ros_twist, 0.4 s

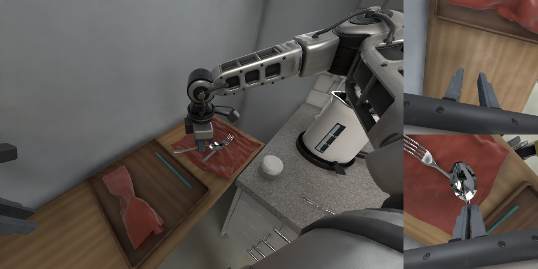R 407 -147 73, 0 0 -100, -97 25 0, 5. L 329 258 112, 5 -12 -99, -92 -40 0, 26. Base. Head -22 45. Camera 115 -31 442, 66 -27 -71, -37 -93 0

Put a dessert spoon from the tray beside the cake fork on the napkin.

right_twist: {linear: {x: 0.036, y: -0.089, z: -0.011}, angular: {x: -0.01, y: 0.01, z: 0.56}}
right_gripper: {position: 0.000}
left_twist: {linear: {x: 0.000, y: 0.000, z: 0.000}, angular: {x: 0.00, y: 0.00, z: 0.00}}
left_gripper: {position: 0.026}
cmd_vel: {linear: {x: 0.000, y: 0.000}, angular: {z: 0.000}}
head: {pan: 0.00, tilt: 0.00}
